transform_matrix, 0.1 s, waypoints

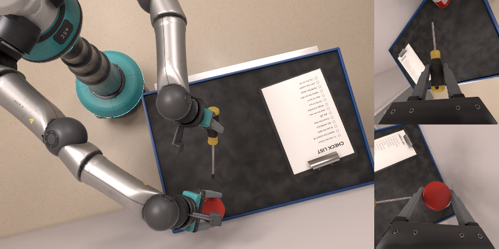R 682 -194 199, 51 17 -84, 31 -95 0, 64. L 570 -16 197, 42 10 -90, -86 -28 -43, 32. Camera 548 -114 1005, -5 9 -100, 85 52 0
right matrix: 0.799 0.315 0.512 0.682 0.264 -0.949 0.171 -0.194 0.540 -0.002 -0.842 0.199; gripper: 0.064
left matrix: 0.290 -0.858 0.425 0.570 -0.956 -0.276 0.096 -0.016 0.034 -0.434 -0.900 0.197; gripper: 0.032

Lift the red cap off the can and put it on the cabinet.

right matrix: 0.799 0.313 0.513 0.681 0.266 -0.950 0.165 -0.195 0.539 0.004 -0.842 0.206; gripper: 0.055
left matrix: 0.291 -0.859 0.422 0.567 -0.956 -0.277 0.096 -0.011 0.034 -0.432 -0.901 0.199; gripper: 0.000
